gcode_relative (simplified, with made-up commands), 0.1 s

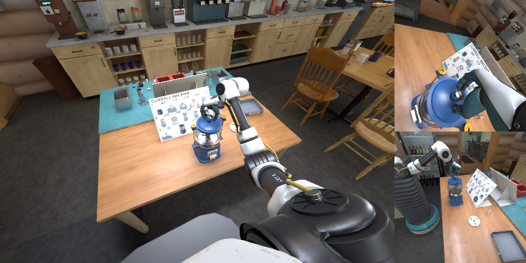R 552 -335 316, -1 0 -100, 84 55 -1, 39, tips 15 20 125, 24 73 125, 6 73 125, -10 40 62, -21 39 57. Base. Head -25 48. Camera 63 -39 838, 61 -28 -74, -42 -91 0

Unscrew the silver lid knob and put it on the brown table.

G91 G1 X0.8 Y0.0 Z0.3 A-0.2 B0.1 C-11.4 S38.7
M100 (ring) 0.0 1.4 0.7
M100 (little) -0.4 0.2 1.1
